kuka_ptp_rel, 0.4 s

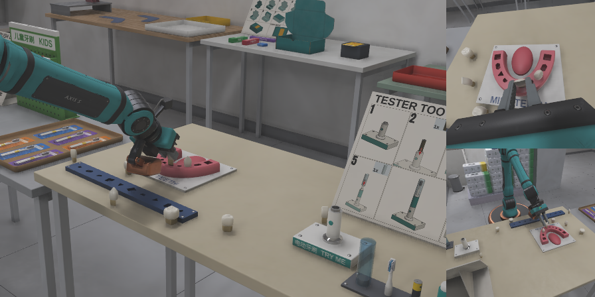R joints -18 2 115 28 19 143, 753 262 869, 62 37 -69, 53 -85 2, 21. Camera 93 -993 1404, 52 78 -34, 84 -54 2

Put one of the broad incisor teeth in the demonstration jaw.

PTP_REL {A1 0.00, A2 0.24, A3 0.51, A4 1.07, A5 -0.66, A6 -1.13}
GRIP(16.9)
